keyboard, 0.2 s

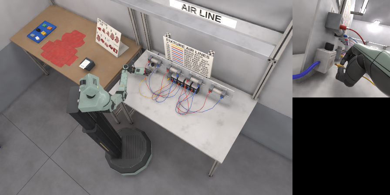R -240 1876 1386, 72 70 4, 63 -62 -47, 0, tips 24 41 128, 25 67 131, 8 54 75, -13 52 67. Base. Camera 1925, -13 86 50, 99 15 0

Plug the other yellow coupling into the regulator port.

> d1 w2 x1
